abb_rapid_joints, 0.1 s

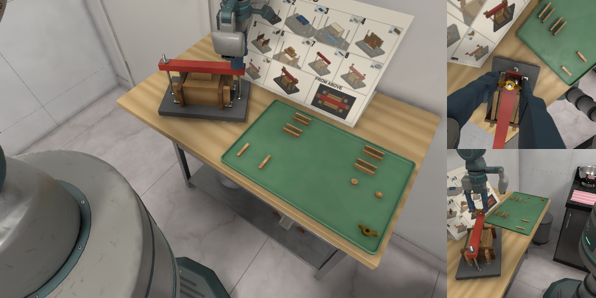R joints 4 48 96 0 35 -106, 613 -42 968, 1 0 -100, -98 -21 0, 42. Torso joints 334. Camera 47 -293 1412, 53 29 -80, 43 -90 -5
MoveAbsJ [4.1,48.2,96.3,-0.4,34.9,-106.0], vmax, fine, tool0;
g_MoveTo 41.8;
Set_torso [333.7];

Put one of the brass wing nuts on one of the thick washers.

MoveAbsJ [3.9,48.4,96.2,0.4,35.0,-97.0], vmax, fine, tool0;
g_MoveTo 35.9;
